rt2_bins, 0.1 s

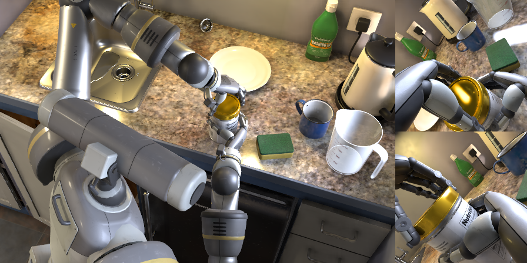R 605 213 74, -3 100 0, 100 3 1, 74, tips 13 -4 104, 18 86 105, 4 79 106, -10 81 103, -24 89 85. L 604 205 125, 0 0 -100, -100 0 0, 79, tips 13 8 104, 18 -83 105, 4 -84 106, -10 -81 102, -23 -79 90. Camera 137 -519 1137, 28 54 -80, 90 -44 2

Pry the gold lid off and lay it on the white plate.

0 128 128 128 128 128 128 67 128 128 128 128 128 128 128 128 128 128 128 128 128 128 128 129 128 129 128 126 128 52 128 128 128 128 128 128 128 128 128 128 128 128 128 128 128
